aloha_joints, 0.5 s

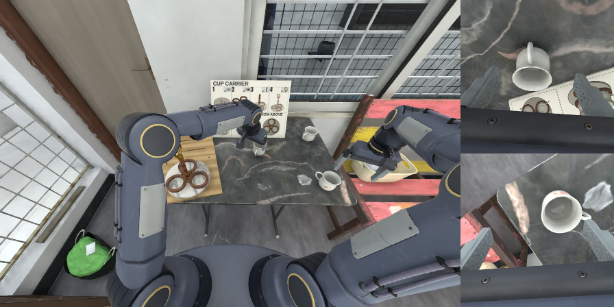R joints -14 10 -48 90 -10 73 -6, 372 -455 436, 0 0 -100, 42 91 0, 110. L joints -32 47 7 72 -27 52 12, 552 -110 408, 31 -22 -92, 59 80 1, 90. Torso joints 355. Base. Head 0 48. Camera 51 -2 897, 67 0 -75, 0 -100 0
[-0.561, 0.825, 0.121, 1.257, -0.468, 0.915, 0.201, 0.82, -0.253, 0.167, -0.843, 1.574, -0.177, 1.267, -0.105, 1.00, 0.355, 0.000, 0.000, 0.000, -0.002, 0.839]

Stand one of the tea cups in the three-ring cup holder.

[-0.623, 0.889, 0.065, 1.210, -0.487, 0.871, 0.349, 0.82, -0.253, 0.167, -0.843, 1.574, -0.176, 1.268, -0.106, 1.00, 0.355, 0.000, 0.000, 0.000, 0.001, 0.839]
